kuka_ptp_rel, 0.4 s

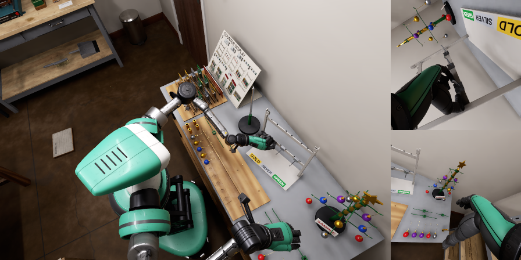R joints -2 128 36 95 114 -71 27, 506 -310 433, 0 0 -100, 100 0 0, 96, tips 15 -12 123, 21 106 124, 4 106 125, -13 107 122, -28 104 102. L joints 100 46 -114 104 -9 -52 27, 670 177 149, 83 51 -22, -52 85 1, 20, tips 17 -22 107, 17 -70 108, 7 -45 67, -10 -41 60, -22 -40 54. Torso joints 226. Base. Camera 354 -392 1301, -5 51 -86, 98 -12 -13

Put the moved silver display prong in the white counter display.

R: PTP_REL {A1 0.06, A2 -0.07, A3 -0.02, A4 0.04, A5 -0.02, A6 -0.02, A7 -0.01}
L: PTP_REL {A1 0.10, A2 0.18, A3 0.12, A4 1.33, A5 0.30, A6 -1.10, A7 -0.46}
L: GRIP(18.9)
L: SET_thumb({thumb_x -0.3, thumb_y -2.1, thumb_z -1.3})
L: SET_index({index_x 0.1, index_y -0.3, index_z -1.1})
L: SET_middle({middle_x 0.0, middle_y 1.5, middle_z 4.9})
L: SET_ring({ring_x 0.1, ring_y 0.4, ring_z 3.0})
L: SET_little({little_x 1.1, little_y 1.7, little_z 4.6})
